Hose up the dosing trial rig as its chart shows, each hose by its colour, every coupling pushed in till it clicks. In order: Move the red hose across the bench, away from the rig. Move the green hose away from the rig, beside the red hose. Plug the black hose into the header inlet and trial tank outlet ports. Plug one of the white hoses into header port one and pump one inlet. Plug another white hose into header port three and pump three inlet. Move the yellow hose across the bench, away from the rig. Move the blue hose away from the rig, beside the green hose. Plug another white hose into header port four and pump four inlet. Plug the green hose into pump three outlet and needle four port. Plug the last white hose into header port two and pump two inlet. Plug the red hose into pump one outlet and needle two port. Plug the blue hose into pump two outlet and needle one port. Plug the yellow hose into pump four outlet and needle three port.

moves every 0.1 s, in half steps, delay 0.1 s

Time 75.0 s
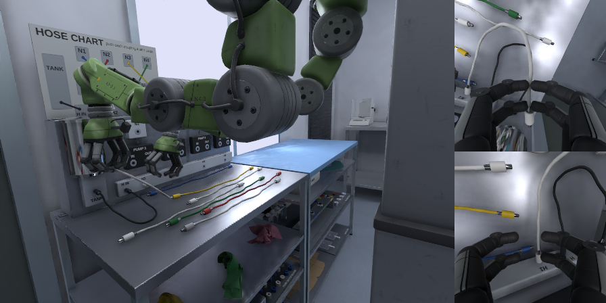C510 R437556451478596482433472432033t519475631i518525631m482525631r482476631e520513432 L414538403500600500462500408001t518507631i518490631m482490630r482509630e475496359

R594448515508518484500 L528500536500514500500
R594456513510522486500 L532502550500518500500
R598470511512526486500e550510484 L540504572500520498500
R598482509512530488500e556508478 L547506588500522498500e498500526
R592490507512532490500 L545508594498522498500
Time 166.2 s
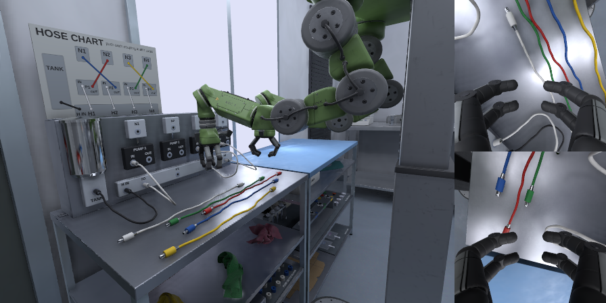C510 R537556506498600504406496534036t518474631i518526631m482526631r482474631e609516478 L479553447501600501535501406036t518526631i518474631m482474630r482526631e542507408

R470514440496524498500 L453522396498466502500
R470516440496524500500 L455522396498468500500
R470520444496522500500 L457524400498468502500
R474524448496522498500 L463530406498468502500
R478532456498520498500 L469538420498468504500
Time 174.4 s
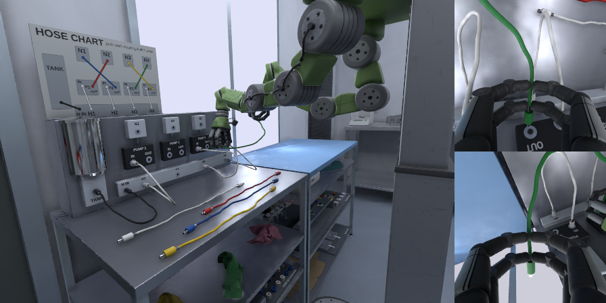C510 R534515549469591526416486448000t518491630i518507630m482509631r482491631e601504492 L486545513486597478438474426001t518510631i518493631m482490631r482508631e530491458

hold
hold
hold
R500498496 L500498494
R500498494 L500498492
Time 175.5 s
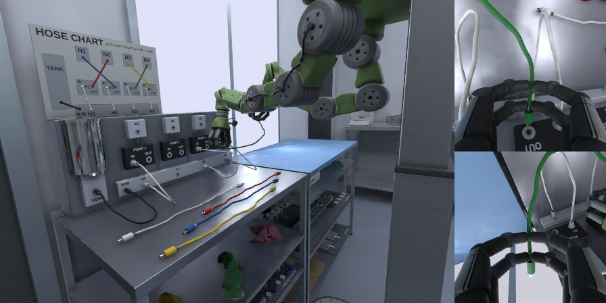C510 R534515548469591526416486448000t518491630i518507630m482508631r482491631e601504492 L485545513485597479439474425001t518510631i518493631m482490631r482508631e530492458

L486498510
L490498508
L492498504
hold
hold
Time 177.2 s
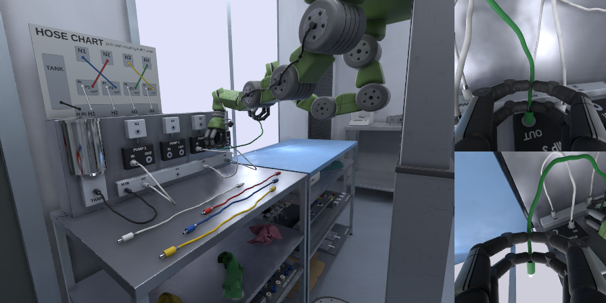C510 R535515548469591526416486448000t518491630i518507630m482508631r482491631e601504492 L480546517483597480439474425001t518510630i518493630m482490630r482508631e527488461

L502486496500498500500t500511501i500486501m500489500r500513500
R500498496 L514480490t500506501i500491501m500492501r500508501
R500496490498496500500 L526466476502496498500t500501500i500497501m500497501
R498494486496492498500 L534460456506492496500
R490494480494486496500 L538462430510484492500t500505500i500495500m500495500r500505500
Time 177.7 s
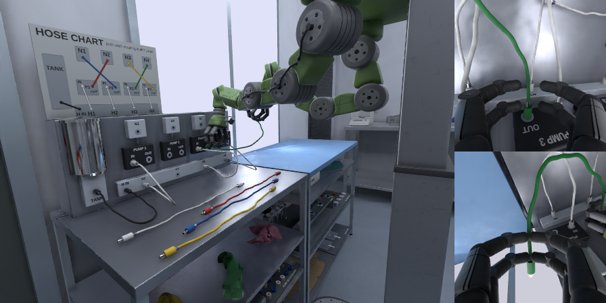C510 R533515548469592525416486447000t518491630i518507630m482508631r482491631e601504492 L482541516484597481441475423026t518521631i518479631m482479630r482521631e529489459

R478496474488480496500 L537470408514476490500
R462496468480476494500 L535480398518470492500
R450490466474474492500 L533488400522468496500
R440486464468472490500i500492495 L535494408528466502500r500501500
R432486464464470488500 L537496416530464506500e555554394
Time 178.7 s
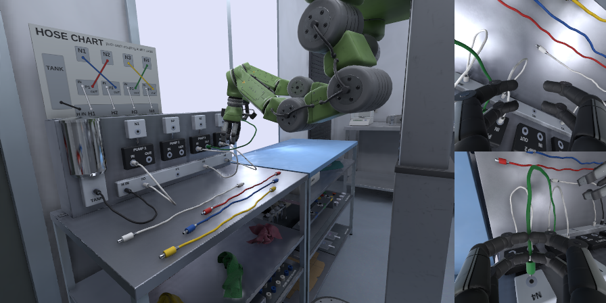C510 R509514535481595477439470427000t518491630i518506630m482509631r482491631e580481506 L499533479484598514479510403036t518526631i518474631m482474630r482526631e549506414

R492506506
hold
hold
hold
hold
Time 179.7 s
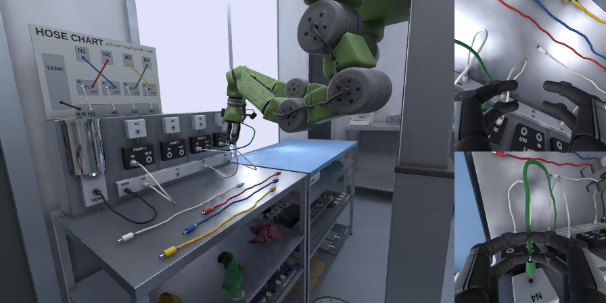C510 R507516537480595477439469427000t518491630i518506630m482509631r482491631e578482507 L499534479484598513480510403036t518526631i518474631m482474630r482526631e549506414

hold
R502500498
hold
R500498500500500498500
R492498506498500498500
R486498512496500498500
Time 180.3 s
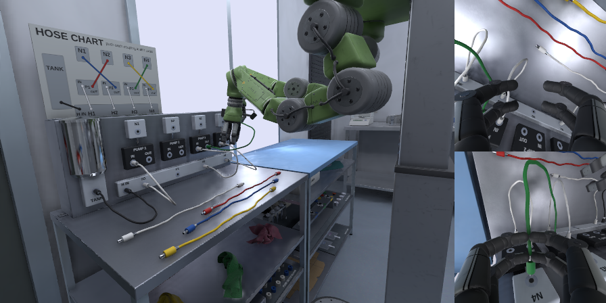C510 R506516538481595476439470427000t518491630i518506630m482509631r482491631e577482508 L499534479484598513480510403036t518526631i518474631m482474630r482526631e549506414

R484498512498500498500
R486496510
R492498506
R498498504
hold
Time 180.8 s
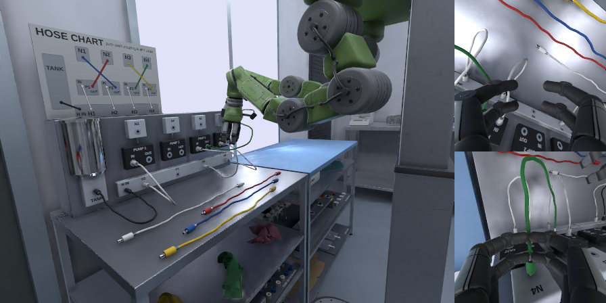C510 R503517540482595475438469428000t518491630i518506630m482509631r482491631e573479511 L499534479484598513480510403036t518526631i518474631m482474630r482526631e549507414

hold
R492498506
R488498510t500509495i500487492m500485491r500516491
R488496510t500511492i500483488m500481487r500520487
Rt500512492m500480487
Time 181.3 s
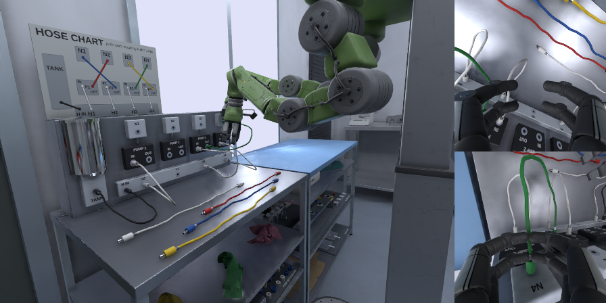C510 R501516541482595475438469428000t518491631i518506630m482509631r482491631e572478512 L499533479484598513480510403036t518526631i518474631m482474630r482526631e549506414

R494498506m500480486
Ri500482488r500521486
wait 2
R496498504t500510493i500485489m500482488r500518488
Rt500502496i500496495m500493494r500507494
Rt500492499i500509499m500507498r500494498
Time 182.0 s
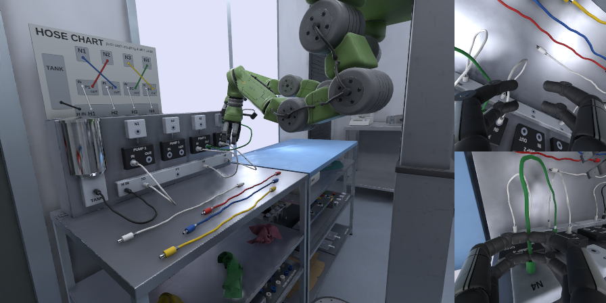C510 R501516542482595475438469428000t518491631i518506631m482508631r482491631e571478513 L499533479484598513480510403036t518526631i518474631m482474630r482526631e549506414

Rt500489500i500514500m500512499r500489499
Rt500489502i500515502m500513500r500488501
Rt500495501i500509502m500513502r500489502
Ri500503500m500512502r500496501
Rm500502501r500501500
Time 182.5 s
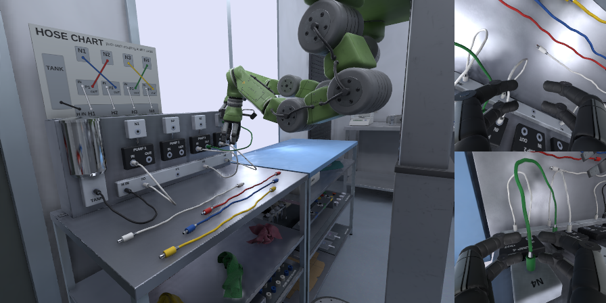C510 R500516543482595475438469428024t518480631i518520631m482519630r482480631e571478513 L499534479484598513480510403036t518526631i518474631m482474630r482526631e549506414

Rm500498500r500502500
hold
hold
R506498496
R508494496m500499500
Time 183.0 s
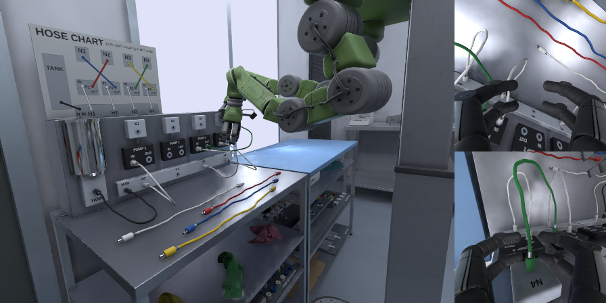C510 R500516542482595475438469428024t518480631i518520630m482521630r482480631e571478513 L499533479484598513480510403036t518526631i518474631m482474630r482526631e549506414

R510488496
R518480492502500502500
R530470484506500504500
R544472472514502508500t500494500i500506500m500506500r500494500
R556482460524502514500
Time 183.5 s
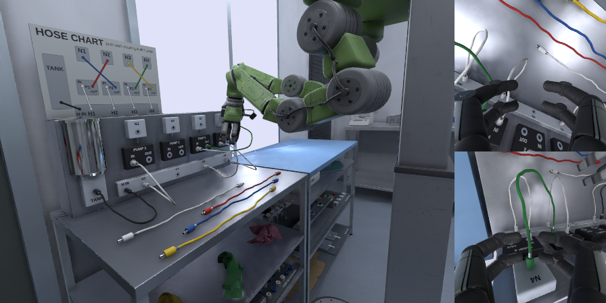C510 R505512540479595479439470427024t518480631i518520630m482520630r482480631e575478510 L499534479484598513480510403036t518526631i518474631m482474630r482526631e549506414

R564490452528502516500
R566494446530502518500
R566498444532502518500
R566502444532504518500 L502500496
R566510444526512516500 L502504488502494500500
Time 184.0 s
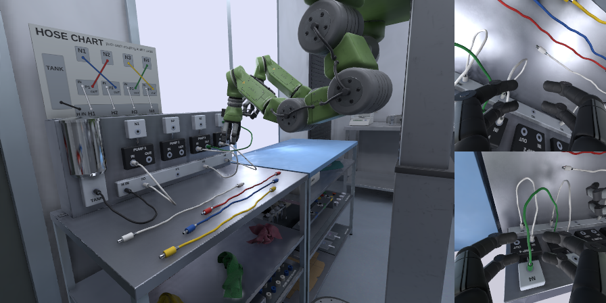C510 R522509528462592507441481422036t518474631i518526630m482526630r482474631e596495491 L499534479484598513480510403036t518526631i518474631m482474630r482526631e549506414

R566518444518524512500 L502508478504484498500
R558530452504538506500 L504516462504474498500
R546540460490548500500 L504520448506468496500
R536546466482552496500 L504524444506466494500
R532548468480554494500 L500526444504464494500
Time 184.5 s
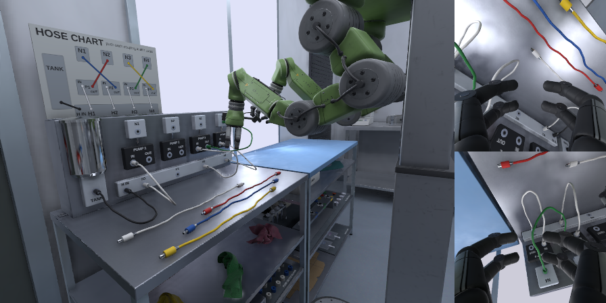C510 R537517516461588525420481443036t518474631i518526630m482526630r482474631e615510476 L500537470484598514501514401036t518526631i518474631m482474630r482526631e552509408

R530554472480554494500 L492530444502464494500
R524560478480554494500 L482532444500464492500
R518566482478554492500 L474536444498464492500
R514570486478552490500 L468538444496464490500
R512572486478552490500 L464540444494464490500
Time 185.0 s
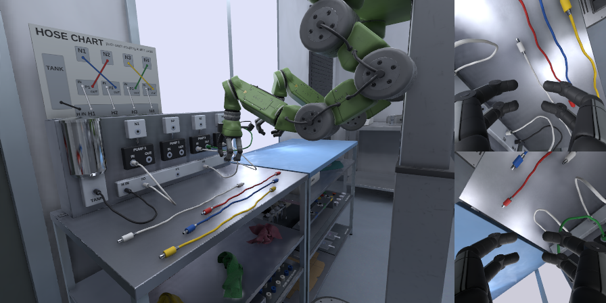C510 R543533510479595523402480494036t518474631i518526630m482526630r482474631e618514474 L495547454487599510535514407036t518526631i518474631m482474630r482526631e557511400

R512572484478552492500e498510502 L464538444494464490500
R512570486478552492500e500508500 L466538444496464490500
R514570486478552492500e498502502 L466536444496464492500e482516504
R516568486480552492500 L466536446496466492500
R516564488482548494500 L468532450496468492500
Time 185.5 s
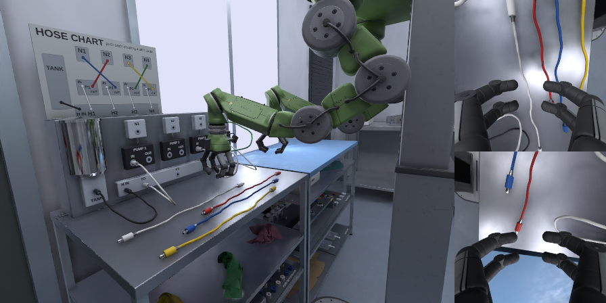C510 R546551506495599511409491540036t518474631i518526630m482526630r482474631e617517474 L486557441495600503562506422036t518526631i518474631m482474630r482526631e554512400

R512546492486534496500 L478524462496476494500
R508528494490522498500 L488516476498484496500
R504512496 L496506488
hold
R504498500500500500500 L502496500498500502500
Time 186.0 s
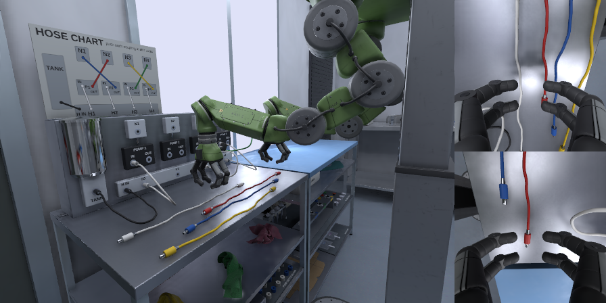C510 R549562504500600500423500564036t518474631i518526630m482526630r482474631e617522475 L480563432500600501576500436036t518526631i518474631m482474630r482526631e550513401

L502498500
R502500500
B500501500
B501509500
B501523500
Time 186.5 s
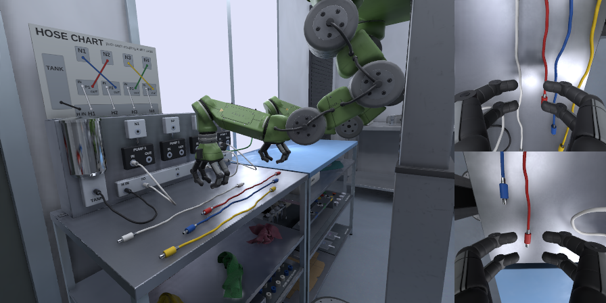C510 R549562504500600500424500564036t518474631i518526630m482526630r482474631e617522475 L480562432500600500577500436036t518526631i518474631m482474630r482526631e550513401

B502535500
B502540500
B502538500
B502528500
B501513500
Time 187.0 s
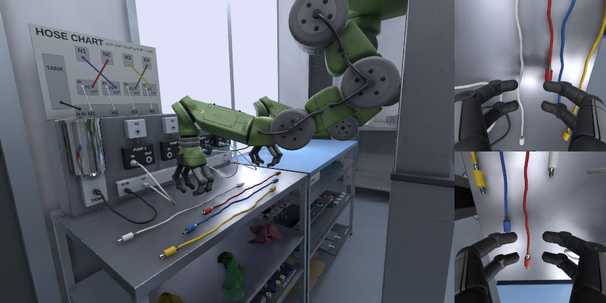C510 R535562489501600500423500564036t518474631i518526630m482526630r482474631e605522462 L467563417500600500577500436036t518526631i518474631m482474630r482526631e538513388

hold
B500499500
B500500500
B500503500
B500505500
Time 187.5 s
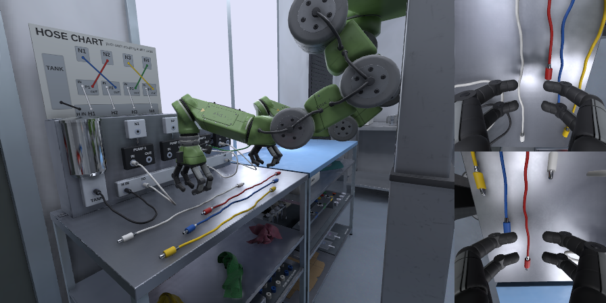C510 R536562490500600499424500564036t518474631i518526630m482526630r482474631e603522460 L467562418499600499576500436036t518526631i518474631m482474630r482526631e536513386

B500506500
B500506500
B501507500
B501507500
B500507500
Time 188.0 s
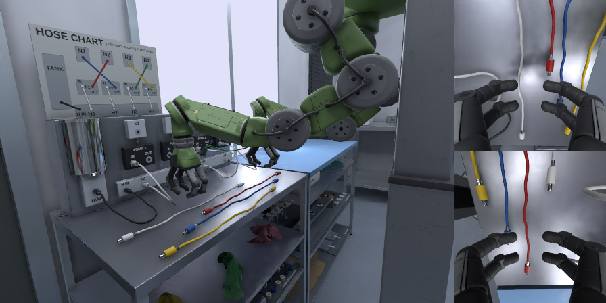C510 R532562486500600500424500564036t518474631i518526630m482526630r482474631e601522458 L464563414500600500577500436036t518526631i518474631m482474630r482526631e534513384

B500508500
B501510500
B501510500
B500510500
B500510500
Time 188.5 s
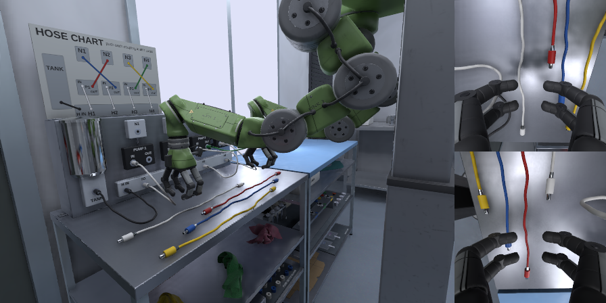C510 R529562483500600500424500564036t518474631i518526630m482526630r482474631e597522454 L461562411500600500576500436036t518526631i518474631m482474630r482526631e531513380

B501511500
B501511500
B501510500
B501510500
B500511500
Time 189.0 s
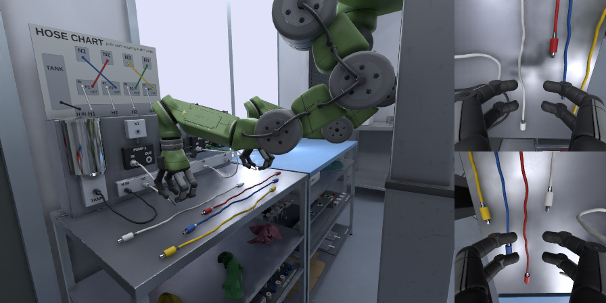C510 R525562479500600500424500564036t518474631i518526630m482526630r482474631e594522450 L457563407500600500576500436036t518526631i518474631m482474630r482526631e527513376

B500511500
B501510500
B501510500
B500510500
B500509500
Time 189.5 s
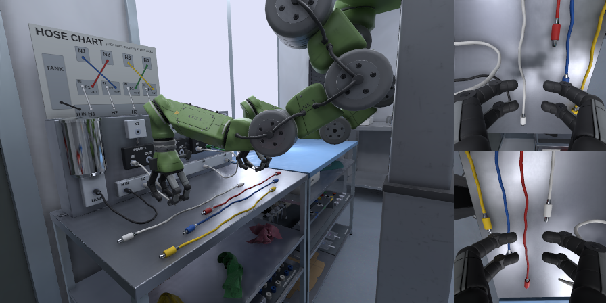C510 R522562475500600500424500564036t518474631i518526630m482526630r482474631e590522446 L453562403500600500576500436036t518526631i518474631m482474630r482526631e523513372

B501508500
B501508500
B500507500
B500506500
B500505500
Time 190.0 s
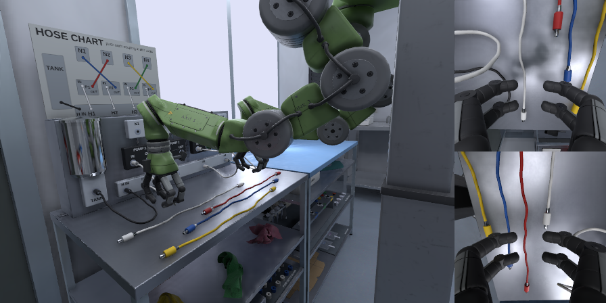C510 R518562471500600500424500564036t518474631i518526630m482526630r482474631e587522443 L450563399500600500576500436036t518526631i518474631m482474630r482526631e520513369

B501505500
B501504500
B500503500
B500502500
hold
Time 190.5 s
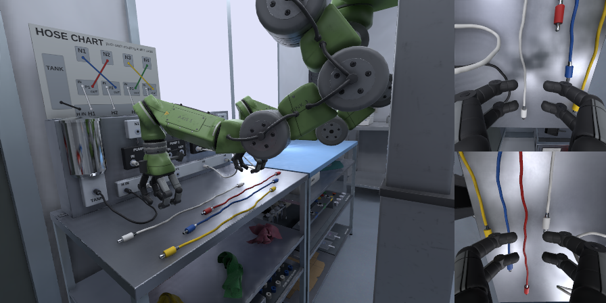C510 R517562470500600500424500564036t518474631i518526630m482526630r482474631e585522441 L448563398500600500576500436036t518526631i518474631m482474630r482526631e518513367

hold
hold
hold
hold
hold
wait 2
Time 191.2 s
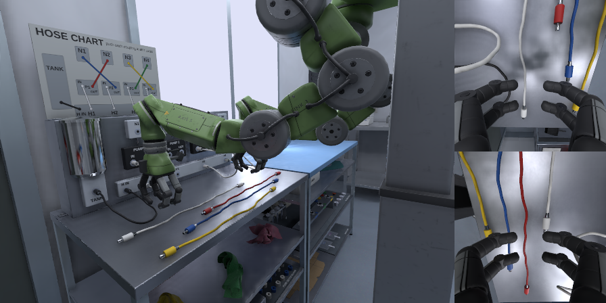C510 R517562470500600500424500564036t518474631i518526630m482526630r482474631e585522441 L448563398500600500576500436036t518526631i518474631m482474630r482526631e518513367

hold
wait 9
B500503500
B499514500
B499527500
B498534500
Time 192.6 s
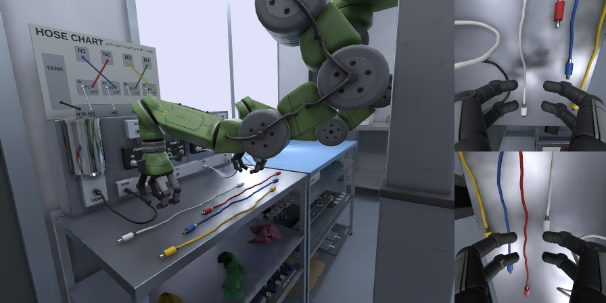C510 R515563468500600499424500564036t518474631i518526630m482526630r482474631e583522439 L447562396499600499576500436036t518526631i518474631m482474630r482526631e517513365

B498531500
B499519500
hold
hold
hold
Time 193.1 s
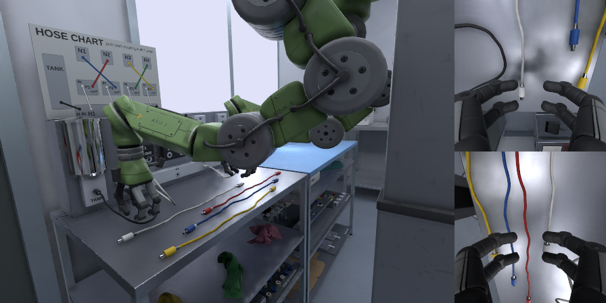C510 R506562456501600501423500564036t518474631i518526630m482526630r482474631e576522429 L438563384501600501577500436036t518526631i518474631m482474630r482526631e509513355

hold
hold
hold
hold
hold
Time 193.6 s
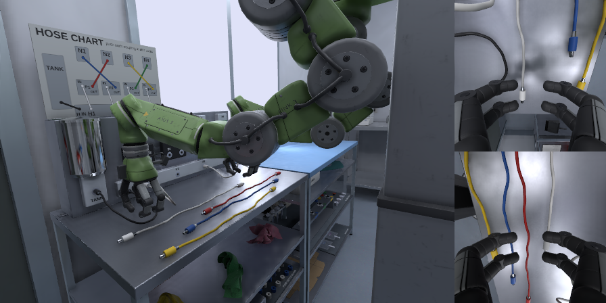C510 R508562458500600500424500564036t518474631i518526630m482526630r482474631e576522429 L440563386500600500577500436036t518526631i518474631m482474630r482526631e509513355

hold
R504500504 L504498504
R496506508 L500504504
R488512512 L496512506
R476520522502500498500 L490522510498500502500
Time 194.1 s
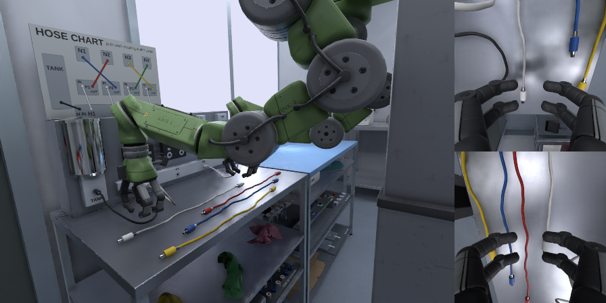C510 R508563459500600500424500564036t518474631i518526630m482526630r482474631e576522430 L440563387500600500576500436036t518526631i518474631m482474630r482526631e509513356

R468526530504500498500 L486530514
R472524528 L490524514498500502500
R484516518502500500500 L494514510
R496506508 L500506504
L504500498500502502500
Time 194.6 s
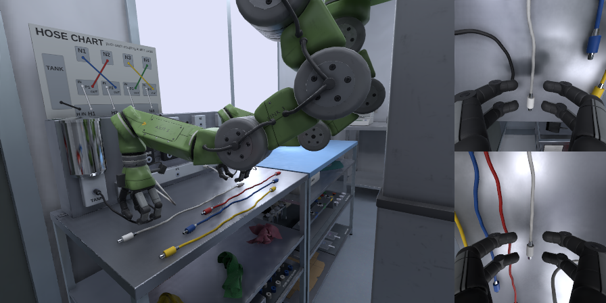C510 R501569465502600501424501564036t518474631i518526630m482526630r482474631e568524433 L436569390499600498577500436036t518526631i518474631m482474630r482526631e506516357

R502498498
hold
R500500500t500504500i500497500m500497500r500503500 L500500500t500497500i500503500m500503500r500497500
R500508500500502500500t500507500i500495500m500495500r500505500 L500508500500498500500t500494500i500505500m500505500r500495500
R500516498500506500500t500506500r500505500 L500516498i500505500r500495500
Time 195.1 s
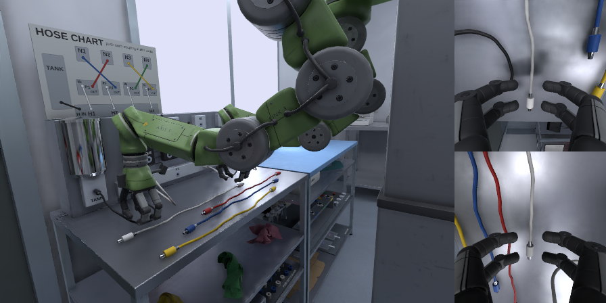C510 R501569466502600502424500565033t518476631i518525630m482525630r482475631e568524433 L436570390498600498576500435033t518524631i518475631m482475630r482525631e506516357

R500524496500506500500i500495500m500495500r500505500 L500522494500498500500i500505500m500505500r500495500
R500530496500506500500i500495500m500495500r500505500 L500528492t500498500i500505500m500505500r500495500
R500530498500506502500t500501500 L500530494
R500526498t500502500 L500526496t500498500
R502518498t500500499i500498499m500498499r500503499 L502518498500498502500t500500499i500502499m500502499r500498499
